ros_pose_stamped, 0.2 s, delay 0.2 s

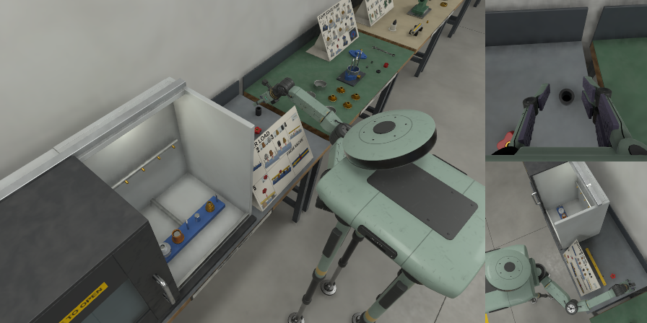R 925 -273 100, 66 5 -75, 7 -100 0, 56. Base. Camera -89 741 1283, 48 -42 -76, -66 -75 0
pose: {position: {x: 0.9253, y: -0.2725, z: 0.1001}, orientation: {x: -0.935, y: -0.032, z: -0.354, w: 0.012}}
gripper: {position: 0.0557}
base: {forward: 0.0000, left: 0.0000, turn_left: 0.000}

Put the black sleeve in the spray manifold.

pose: {position: {x: 0.9256, y: -0.2733, z: 0.0943}, orientation: {x: -0.933, y: -0.031, z: -0.359, w: 0.012}}
base: {forward: -0.0001, left: 0.0001, turn_left: 0.000}
